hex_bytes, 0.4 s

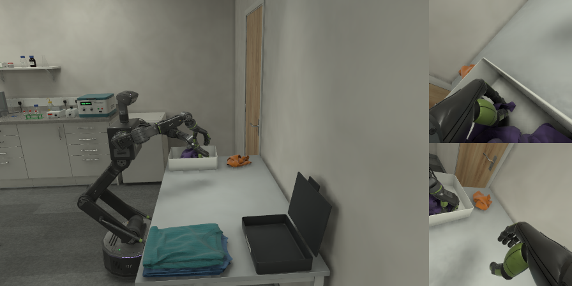R -101 569 1808, 0 100 0, 85 0 53, 48, tips 15 15 124, 21 79 125, 4 79 125, -13 79 121, -28 81 109. L -96 832 2113, 2 100 0, -97 2 23, 0, tips 16 -36 125, 22 -52 126, 9 -50 126, -13 -47 122, -27 -49 110. Base. Camera 852, -1 30 95, 100 2 0

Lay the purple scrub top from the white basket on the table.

7FF8038048008008007EF8008008008008008008008008008008008008008008007FC7FA60E86180B803FFF800800800800800800800800800800800800800800800800800800
